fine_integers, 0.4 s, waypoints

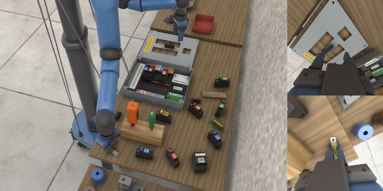R 61 -533 17, 0 0 -100, -66 -75 0, 15. L 435 117 123, 0 0 -100, 29 -96 0, 60. Base. Camera 189 -1118 1102, 2 63 -78, 100 -4 0
6099,-53335,1664,29367,-11097,-17,1507,43528,11708,12340,31071,4600,13,6014,0,0,0

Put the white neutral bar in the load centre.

8230,-55140,13830,29365,-11085,4,13,43525,11718,12359,31072,4600,12,6014,11,6,0
